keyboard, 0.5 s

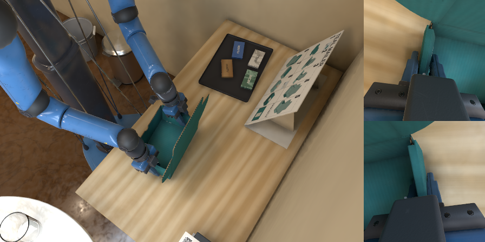R -143 1090 367, 33 93 -17, -45 0 -89, 13. L -36 1066 573, 34 93 -17, -45 0 -89, 25. Base. Camera 1912, -4 88 47, 100 4 0

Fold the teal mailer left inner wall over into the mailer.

R> x9 L> r3 s1 x1
